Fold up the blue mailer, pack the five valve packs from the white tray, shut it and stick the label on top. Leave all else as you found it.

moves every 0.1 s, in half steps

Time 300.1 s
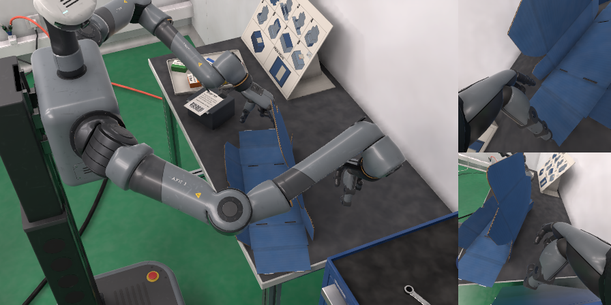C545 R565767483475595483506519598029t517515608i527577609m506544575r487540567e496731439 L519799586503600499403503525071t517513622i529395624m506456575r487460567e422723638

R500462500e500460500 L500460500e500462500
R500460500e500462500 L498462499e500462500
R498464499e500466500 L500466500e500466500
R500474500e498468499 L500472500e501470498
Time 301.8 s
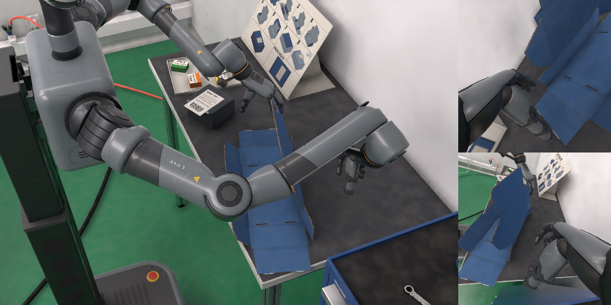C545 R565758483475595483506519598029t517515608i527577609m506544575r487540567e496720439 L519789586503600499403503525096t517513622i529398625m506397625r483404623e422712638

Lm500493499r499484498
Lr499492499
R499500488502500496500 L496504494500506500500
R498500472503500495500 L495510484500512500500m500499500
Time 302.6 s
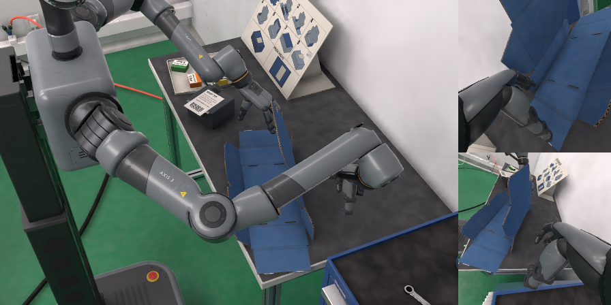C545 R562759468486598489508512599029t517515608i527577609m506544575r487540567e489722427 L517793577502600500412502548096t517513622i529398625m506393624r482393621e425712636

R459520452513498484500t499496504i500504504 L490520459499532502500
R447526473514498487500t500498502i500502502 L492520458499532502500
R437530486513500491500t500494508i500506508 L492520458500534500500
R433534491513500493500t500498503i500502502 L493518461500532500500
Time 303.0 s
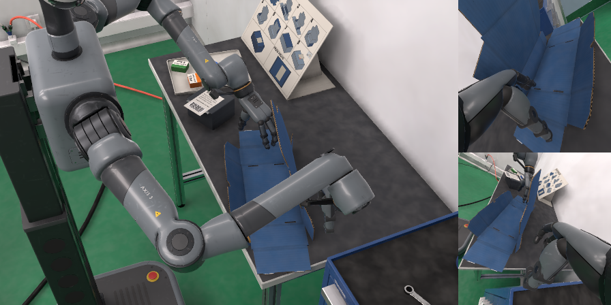C545 R551765462496600499508502600037t517510614i527583616m506544575r487540567e473726413 L515798567501600499427502568096t517513622i529398625m506393624r482393621e432710633

R432536492513500493500t500494508i500506508e425508453 L493516461502532501500e544476475
R437534492512500495500t500496506i500501503 L493516461502532501500
R436534494509500496500t500495507i500503508 L497514462500534500500
R436536499506500496500t500495504i500501502 L496514464499534502500
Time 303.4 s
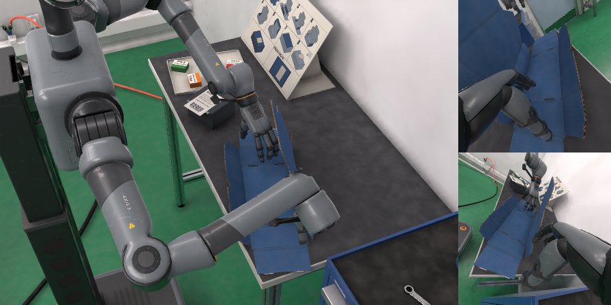C545 R537773461501600506507494600044t517505621i527587623m506544575r487540567e457728404 L514802559501600499446501584096t517513622i529398625m506393624r482393621e441706627

R437534509t500496503i500506504 L496512464500532500500
R440530517502500501500t500499501i500502501 L496510464500532500500
R441528524t500496501i500507502 L497508462500534500500
R442528531t500497501i500501501 L498508461500534500500
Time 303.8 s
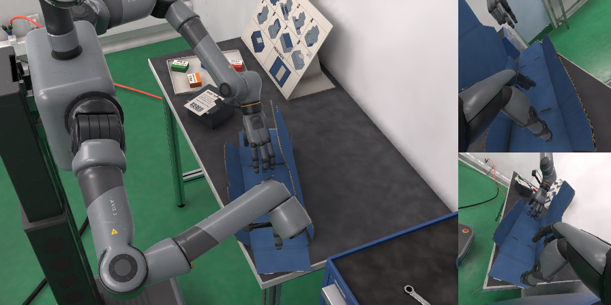C545 R524779465501600507508493599051t517501624i528593625m506544575r487540567e446730401 L513804551501600499469501595096t517513622i529398625m506393624r482393621e446710622

R442528535t500494500i500505500 L500510460500532500500
R443530534 L503514454500532500500
R444530535t500493499i501508500 L517518448500528500500
R444530535t500497500i500505500 L536522447500518500500e541532433
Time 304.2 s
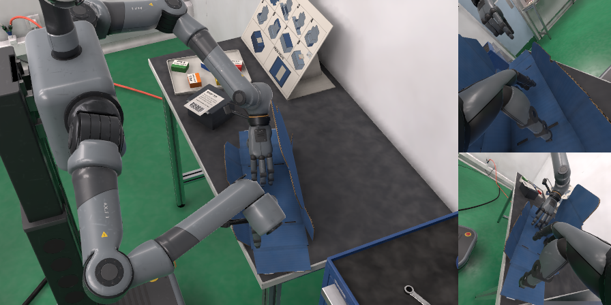C545 R511786473501600507508493599062t516494623i528600625m506544575r487540567e438732400 L515807540500600499490501600096t517513622i529398625m506393624r482393621e451718614

R443530534t500495500i500505500e470500494 L546520458500510500500
R443528529t500494499i500504499 L547512479
R440528530 L534508495
R439528532 L522502500
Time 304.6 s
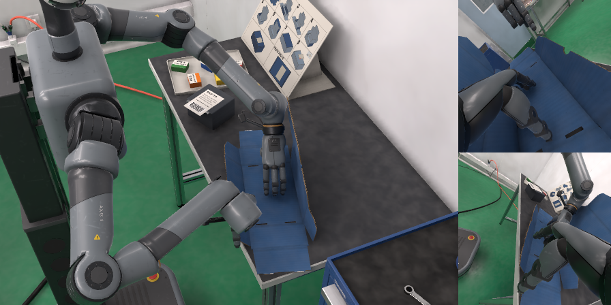C545 R499792480501600507508493599069t516488622i529604624m506544575r487540567e431732399 L524810536500600499493501600096t517513622i529398625m506393624r482393621e457723602

R449538530 L515502501
R466550528 L516502499
R486550518 L518502500
R499542506 L517504497
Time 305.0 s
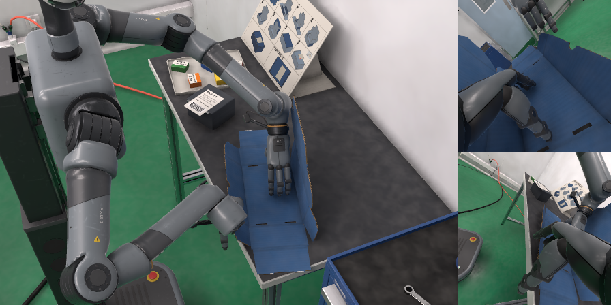C545 R492802484501600507508493599070t516487622i529604624m506544575r487540567e428735400 L527810536500600499493501600096t517513622i529398625m506393624r482393621e458724599

R504524502 L510504498
hold
L499498502
hold
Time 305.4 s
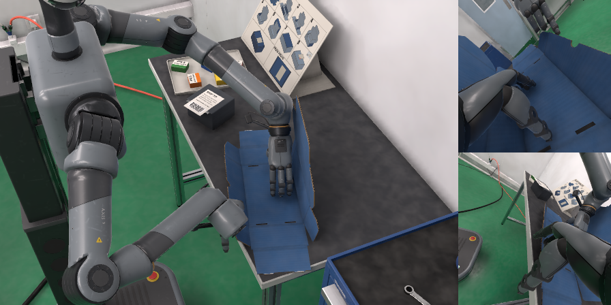C545 R493804485501600507508493599070t516487622i529604624m506544575r487540567e429736401 L528811536500600499493501600096t517513622i529398625m506393624r482393621e458725597

hold
hold
R499500497
R497498496 L498496499
hold
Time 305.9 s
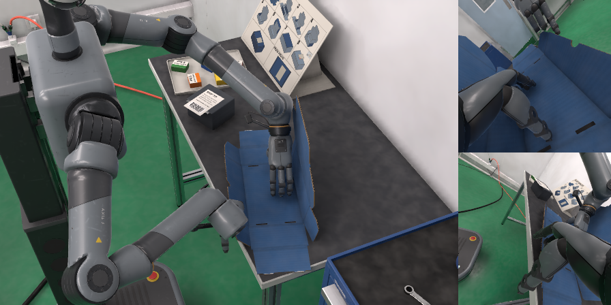C545 R493804484501600507508493599070t516487622i529604624m506544575r487540567e428736400 L528811536500600499493501600096t517513622i529398625m506393624r482393621e458724597

hold
hold
hold
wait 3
L499504502
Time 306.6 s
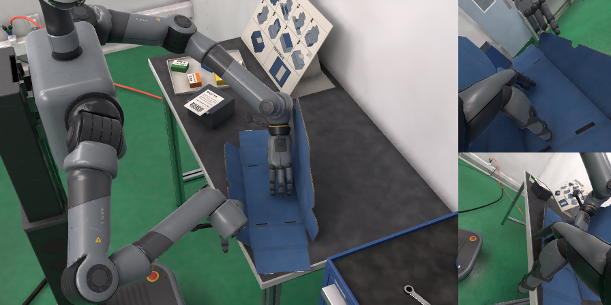C545 R493804484501600507508493599070t516487622i529604624m506544575r487540567e428736400 L528810536500600499493501600096t517513622i529398625m506393624r482393621e458724598

L499508502
L500510500
L500510500
L500510500
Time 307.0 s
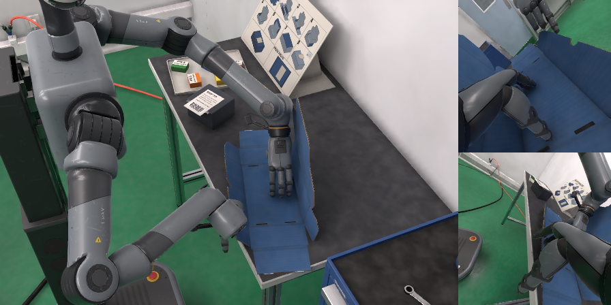C545 R493804484501600507508493599070t516487622i529604624m506544575r487540567e428736400 L528812536500600499493501600096t517513622i529398625m506393624r482393621e458726597

L499510502
L499510502
hold
Lm500500501
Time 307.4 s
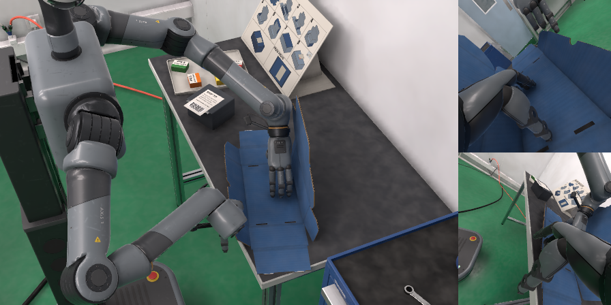C545 R492804484501600507507493599070t516487622i529604624m506544575r487540567e428736400 L528812536501600497493503600096t517513622i529398625m506393624r482393621e458726597

hold
hold
L500510500
Lm500500501
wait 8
Lm500499501
hold
hold
hold
hold
hold
hold
Lm500498500
hold
hold
hold
hold
hold
L500510500504500502500
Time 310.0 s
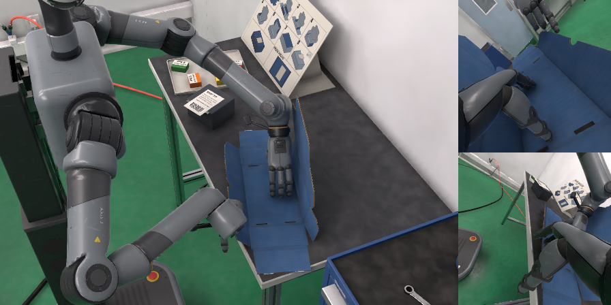C545 R492804484501600507507493599070t516487622i529604624m506544575r487540567e428736400 L528812536501600497493503600096t517513622i529398625m506393625r482393621e458726597

L499512502499500502500
hold
hold
L500512500502500501500
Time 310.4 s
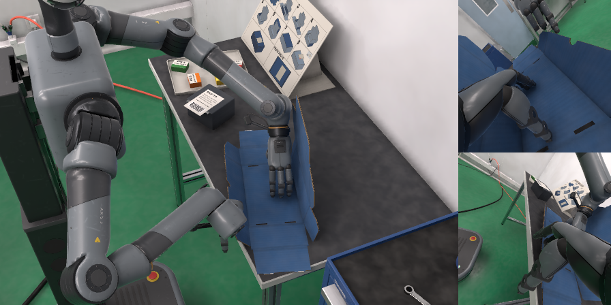C545 R492804484501600507508493599070t516487622i529604624m506544575r487540567e428736400 L528812536501600496493505600096t517513622i529398625m506393625r482393621e458727597

hold
hold
hold
R509502500
R515500501
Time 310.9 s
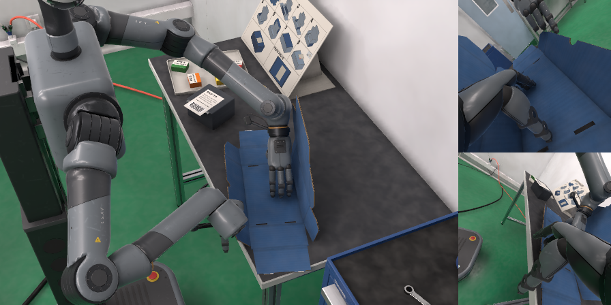C545 R493804484501600507508493599070t516487622i529604624m506544575r487540567e429736401 L528812535501600495493505600096t517513622i529398625m506393625r482393621e457727597

R520494501 Lt499499500
R522488500 Lm500498500
R527484500
R531484500
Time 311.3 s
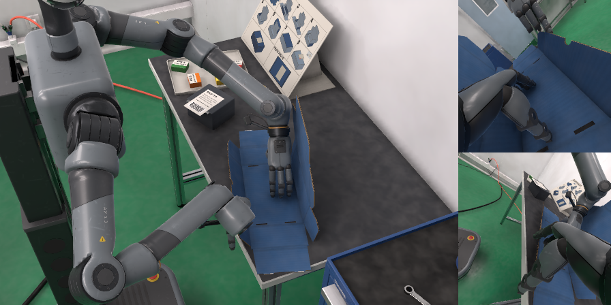C545 R498801484501600507507493599070t516487622i529604624m506544575r487540567e432736401 L528813536501600495493505600096t517514621i529398625m506393625r482393621e457727597

R535488502i500502499 Lt500498501
R537492503
R538496504i500502499
R539498502500500500500i500503499
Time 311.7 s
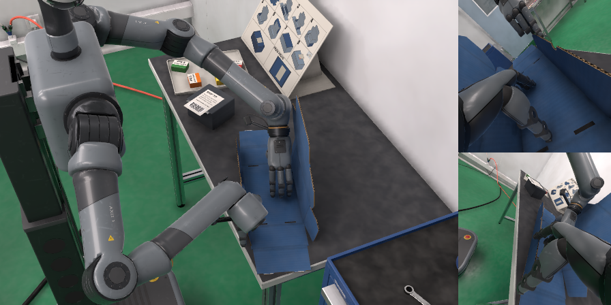C545 R505799485501600507507493599069t516487622i529603625m506544575r487540567e438738402 L528813536501600495493505600096t517513622i529398625m506393625r482393621e457727597

R538500501i501504498
R535500502
R535502502i500504498
R533506501
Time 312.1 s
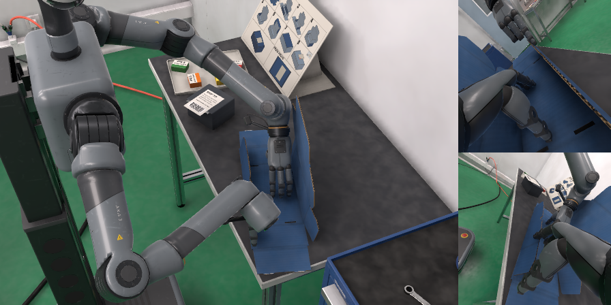C545 R512799485501600507507493600070t516487622i529603624m506544575r487540567e443739404 L528813536501600495493505600096t517513622i529398625m506393625r482393621e458727597

R529508501i501505498
R524508501i501506498 Lt500498501
R521510502
R521510504
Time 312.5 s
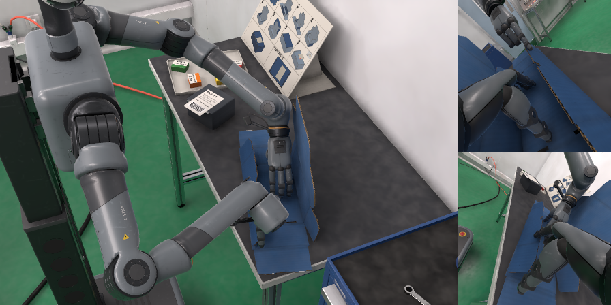C545 R516801486501600507507493599072t516487622i529607623m506544575r487540567e447741407 L528813535501600496493504600096t517513622i529398625m506392624r482393621e458727597

R517508502
R513506502 Lm500500501
R509504500i500501500 L499512502t500497501
Lm500501500
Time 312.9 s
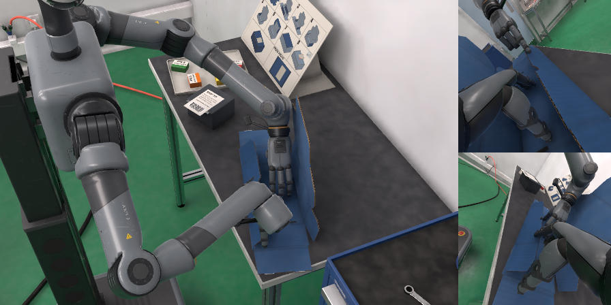C545 R518802486501600507507492599072t516487622i529608623m506544575r487540567e448742408 L528813536501600495493505600096t517513622i529398625m506392625r482393621e458727597

Ri500499500
hold
Ri500498501
Ri500497501 L499512502m500502501
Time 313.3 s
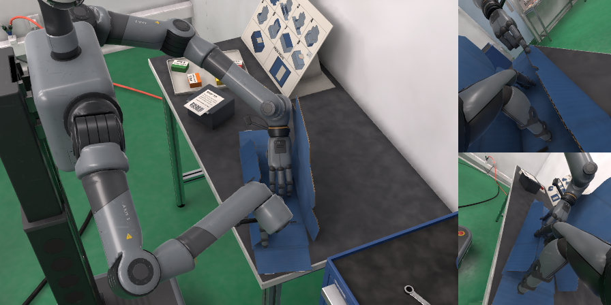C545 R518802486501600508507492599072t516487622i529608623m506544575r487540567e448742408 L528813535501600496493504600096t517513622i529398625m506392624r482393621e458727597

hold
Ri500497501
Ri500496502 Lm500503501
hold
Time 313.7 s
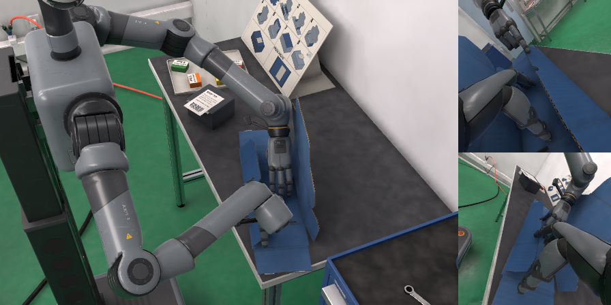C545 R518802486501600508507492599072t516487622i529607623m506544575r487540567e448742408 L528813535501600496493504600096t517513622i529397625m506392624r482393621e458727597

hold
Ri500496501 Lm500503501
hold
Ri500496501 Lm500504501
Lt500496501
hold
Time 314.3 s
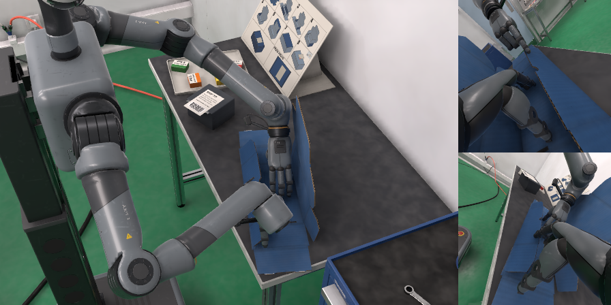C545 R518801486501600508507492599071t516487622i529606623m506544575r487540567e448742408 L528813535501600496493504600096t517513622i529397625m506392624r482393621e458727597

hold
Ri500496501
Lm500505502
Ri500495501 L499514502t500495501
Ri499494502
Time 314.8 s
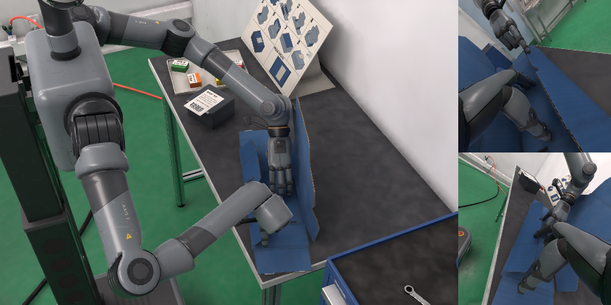C545 R518801486501600508507492599070t516487622i529604623m506544575r487540567e448742408 L528813535501600495493505600096t517513621i529397625m506392625r482393621e458727597

R503504499i499493502 Lt500494502
Ri499491502
Ri499491502 Lt501494501m500506501
Ri499491502 L499514502t501493501
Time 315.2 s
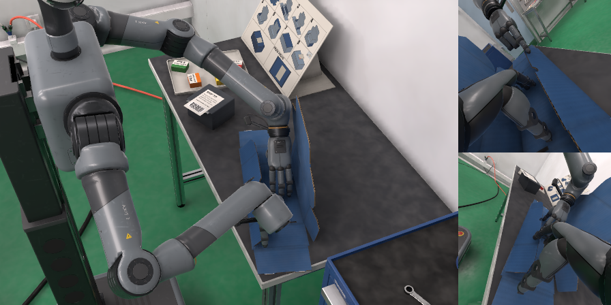C545 R518801486501600508507492599068t516487622i528600625m506544575r487540567e448742408 L528813535501600495493505600096t517513621i529397625m506392625r482393621e457727597

R503508499i499492502 Lm500506501
R505512498i499491502
R507514499 Lt500495501m500507501
R509512500 L497512501
